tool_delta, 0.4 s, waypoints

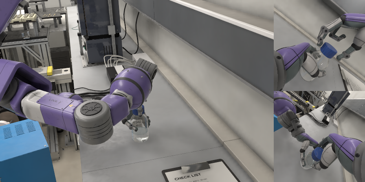R -27 549 1052, 0 100 0, -16 0 99, 59, tips 15 9 124, 23 83 125, 7 84 125, -10 40 66. L -21 620 1045, 67 34 -66, -70 0 -71, 55, tips 16 -14 124, 21 -82 125, 4 -86 125, -12 -87 122. Camera 687, -3 41 91, 100 6 0

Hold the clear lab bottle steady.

R501501500500500500496t500504500i500497500m500497500r500500500 L500500500500500500485t503459487i500525495m500515497r501507500
